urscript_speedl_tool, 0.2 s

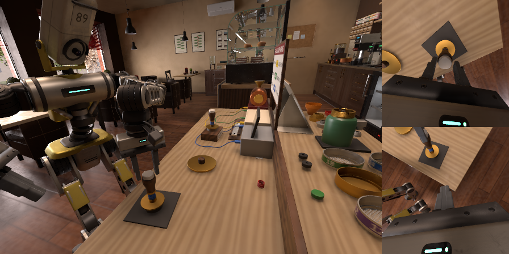R -328 230 276, 54 82 21, 36 0 -93, 0. L -138 279 398, 0 100 1, -90 0 -44, 40. Base. Camera 406, -2 36 93, 100 6 0

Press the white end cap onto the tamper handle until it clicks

speedl(in_tool([0.000, 0.000, 0.000, 0.00, 0.00, 0.00]), a=5) # right
rq_move(255) # right
speedl(in_tool([0.001, -0.004, -0.041, 0.00, 0.00, 0.00]), a=5) # left
rq_move(162) # left
set_base([0.000, 0.000, 0.00])
